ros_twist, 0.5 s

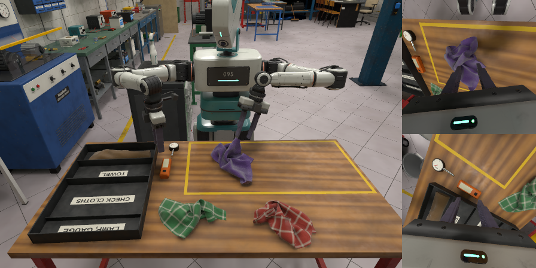R 474 -301 966, -3 -1 -100, 92 39 -3, 52. L 352 60 932, 22 -28 -94, -17 93 -31, 47. Base. Camera 1299 -106 1535, -85 -2 -53, -1 100 -2

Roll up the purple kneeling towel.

right_twist: {linear: {x: 0.039, y: 0.119, z: -0.006}, angular: {x: 0.02, y: -0.04, z: 0.31}}
right_gripper: {position: 0.055}
left_twist: {linear: {x: 0.000, y: 0.025, z: -0.004}, angular: {x: -0.16, y: 0.15, z: 0.67}}
left_gripper: {position: 0.043}
cmd_vel: {linear: {x: 0.000, y: 0.000}, angular: {z: 0.000}}
